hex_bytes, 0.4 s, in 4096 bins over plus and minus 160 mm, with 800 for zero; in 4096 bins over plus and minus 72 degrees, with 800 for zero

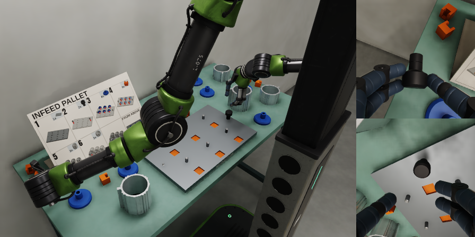R 232 723 1053, -26 96 7, 37 17 -91, 48, tips 0 -33 146, 12 32 146, -12 32 147. L -430 762 587, -56 78 30, 47 0 88, 25, tips 0 21 145, 12 -20 146, -12 -21 146. Base. Camera 864, 0 62 78, 100 0 0

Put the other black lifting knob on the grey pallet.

80E80486A7A084D78EA0180080080080080080080080080076F9DF68E795709715EC9800800800800800800800800800800800800
